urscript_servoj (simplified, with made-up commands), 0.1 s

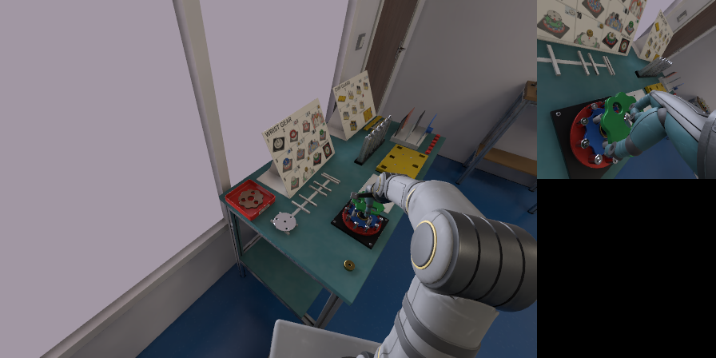R joints 7 19 0 106 -5 20 2, 548 -57 919, -4 -4 -100, 99 -11 -3, 57, tips 12 3 104, 17 35 53, 2 111 100. Torso joints 503. Base. Camera 21 175 1481, 72 15 -68, 20 -98 0
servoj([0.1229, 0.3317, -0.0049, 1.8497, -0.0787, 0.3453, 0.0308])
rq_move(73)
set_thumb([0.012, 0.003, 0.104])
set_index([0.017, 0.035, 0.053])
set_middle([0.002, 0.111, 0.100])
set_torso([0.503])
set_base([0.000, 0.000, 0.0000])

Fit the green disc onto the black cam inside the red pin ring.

servoj([0.1261, 0.3736, -0.0115, 1.8773, -0.0802, 0.2750, 0.0272])
rq_move(119)
set_thumb([0.012, 0.018, 0.104])
set_index([0.017, 0.034, 0.054])
set_middle([0.003, 0.099, 0.106])
set_base([0.000, 0.000, -0.0001])
